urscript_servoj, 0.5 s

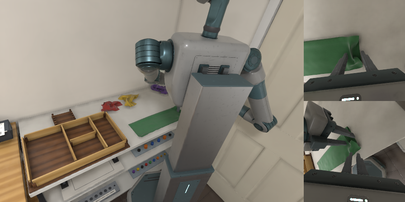R joints -19 36 -5 119 55 -65 -144, 387 -256 60, 30 51 -81, -25 -77 -58, 16. L joints 52 -12 -96 64 55 -77 -74, 472 -198 16, 0 0 -100, 42 -91 0, 52. Torso joints 920. Base. Camera -587 392 855, 79 -24 -56, -21 -97 12
servoj([-0.3379, 0.6258, -0.0936, 2.0789, 0.9669, -1.1264, -2.5148]) # right
rq_move(223) # right
servoj([0.9156, -0.2073, -1.6767, 1.1091, 0.9645, -1.3389, -1.2865]) # left
rq_move(151) # left
set_torso([0.920])
set_base([0.000, 0.000, 0.0000])

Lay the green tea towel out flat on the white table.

servoj([-0.3382, 0.6262, -0.0932, 2.0783, 0.9679, -1.1259, -2.5157]) # right
servoj([0.9475, -0.1155, -1.6640, 1.3234, 0.9645, -1.4208, -1.1934]) # left
rq_move(135) # left
set_base([0.000, 0.000, 0.0001])
